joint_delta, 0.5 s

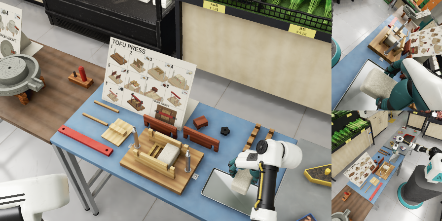R joints 27 49 87 83 -99 -63, 458 -418 135, 0 -1 -100, 34 94 -1, 51, tips 15 13 124, 24 79 125, 7 79 125, -10 40 60, -21 40 54. Torso joints 357. Base. Camera -185 -304 1228, 63 14 -76, 17 -98 -4

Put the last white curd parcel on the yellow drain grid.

R573391639414430720486t501524495i499488498m499488497r500502496l500502497
